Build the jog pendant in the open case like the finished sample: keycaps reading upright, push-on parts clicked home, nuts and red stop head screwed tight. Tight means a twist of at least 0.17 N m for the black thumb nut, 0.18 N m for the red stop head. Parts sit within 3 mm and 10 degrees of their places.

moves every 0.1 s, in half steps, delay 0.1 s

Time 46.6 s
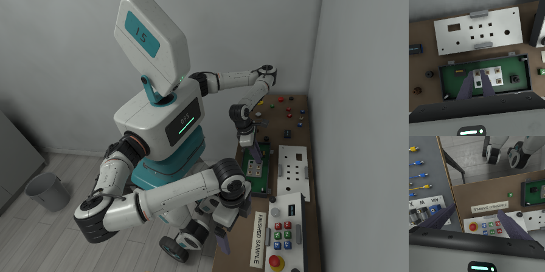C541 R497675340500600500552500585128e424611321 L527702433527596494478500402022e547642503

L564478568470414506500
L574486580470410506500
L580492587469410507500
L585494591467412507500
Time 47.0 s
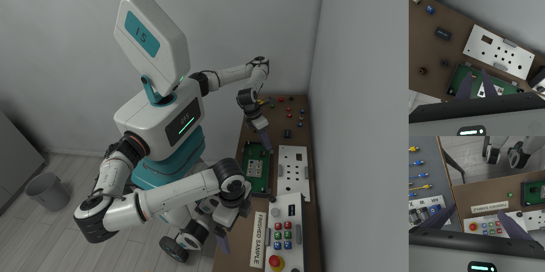C541 R497675340500600500552500585128e424611321 L540696447528595490537479409028e540641526

L586498593467412507500
L586500593469412509500
L588502594468412511500
L588506594466412510500
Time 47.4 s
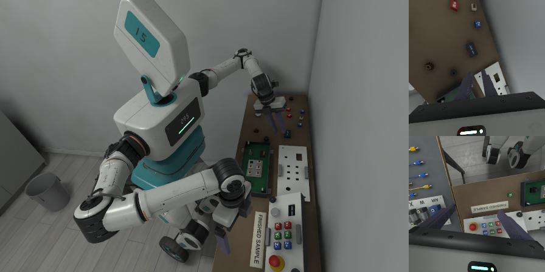C541 R497675340500600500552500585128e424611321 L558696467530594486585467460028e524639550

L586508593466414510500
L584510593465414512500
L580516587465414512500
L572520579467418513500
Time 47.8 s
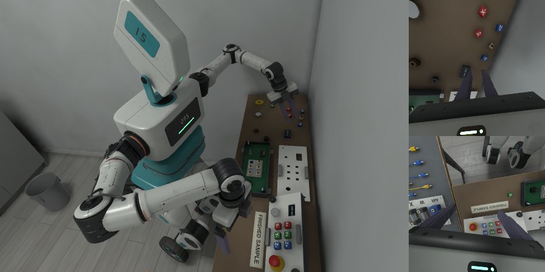C541 R497675340500600500552500585128e424611321 L577697488532593482592475531028e511636560

L559522564472430513500e491502507
L544524547477442510500e497506503
L526526527483458506500e499504502
L512526513490474503500e499500502
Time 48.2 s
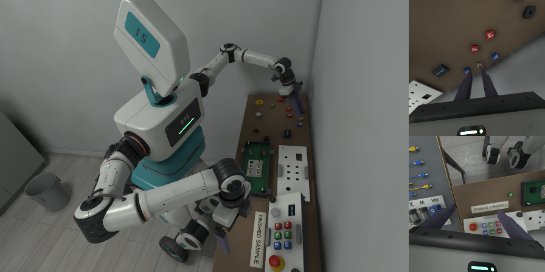C541 R497675340500600500552500585128e424611321 L590702502533592479563495578028e508636562

L505518504496488500500e502500501
L501510498e500502500
L499504497
L498502499
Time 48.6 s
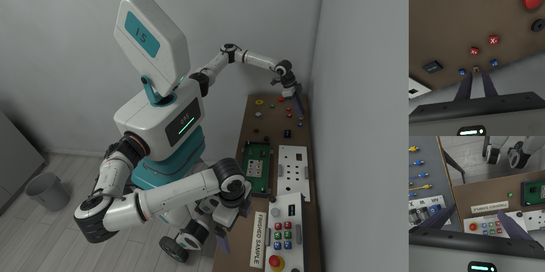C541 R497675340500600500552500585128e424611321 L592706504535591478553500585028e508636562

hold
hold
L500512500
L498524499
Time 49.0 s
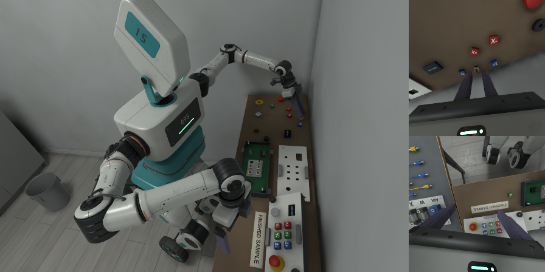C541 R497675340500600500552500585128e424611321 L592707504535591478553500585028e508636562

L498528499500498500500
L501522498500498500480
L501512498
L500506500
